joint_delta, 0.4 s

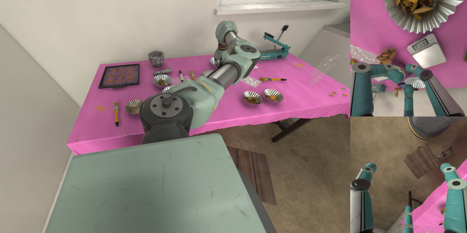R joints 113 8 -97 75 -105 114 118, 522 3 258, 0 0 -100, 0 100 0, 142, tips 0 -82 147, 71 41 147, -71 41 147. L joints 88 32 86 51 81 95 67, 467 758 107, 28 20 -94, -96 3 -28, 10, tips 0 1 147, 16 -9 108, -17 -9 109. Torso joints 254. Camera 39 77 532, 10 60 -79, 99 -17 0

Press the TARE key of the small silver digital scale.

R500499500499500500500500 L589413471704392588350500t500500500i500500500m500500500
